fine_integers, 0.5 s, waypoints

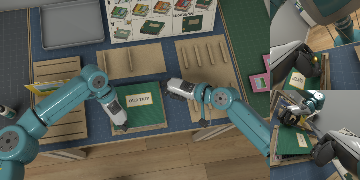R 524 -288 81, 14 32 -94, 61 72 33, 0, tips 21 44 80, 18 46 124, 6 43 74. L 461 -107 43, 0 0 -100, 83 55 0, 12, tips 18 -28 107, 18 -65 108, 7 -44 74. Base. Camera 275 -143 979, 29 -4 -95, -14 -99 0
52448,-28793,8129,10386,28886,5445,0,2125,4384,8033,1758,4557,12372,627,4332,7442,46106,-10667,4345,-14864,-27670,24,1154,1752,-2758,10653,1765,-6466,10828,663,-4358,7370,0,0,0

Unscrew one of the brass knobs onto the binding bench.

52467,-28774,8149,10385,28888,5443,0,2079,4405,8085,1748,4671,12456,625,4331,7431,46122,-10644,4317,-14861,-27665,31,0,1722,-3275,10420,1876,-5603,10500,667,-4362,6890,1,3,0
